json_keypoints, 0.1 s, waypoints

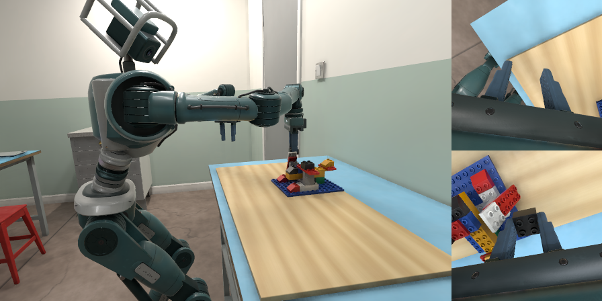R 580 -108 122, 1 0 -100, 38 93 0, 31. L 418 160 142, 0 0 -100, 61 -79 0, 42. Base. Camera 20 -905 325, 33 92 -21, 94 -35 -5
{"right": {"points": [579.3, -107.1, 242.4, 570.7, -131.1, 122.5, 589.8, -84.3, 122.4]}, "left": {"points": [418.4, 159.6, 262.2, 437.2, 135.2, 142.2, 399.2, 184.1, 142.3]}, "base": [0.0, 0.0, 0.000]}

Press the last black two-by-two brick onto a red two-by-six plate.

{"right": {"points": [554.5, -155.5, 244.5, 551.7, -165.4, 124.5, 556.2, -145.9, 124.5]}, "left": {"points": [418.8, 158.8, 262.7, 437.8, 134.3, 142.6, 399.5, 183.6, 142.7]}, "base": [0.2, 0.7, 0.000]}
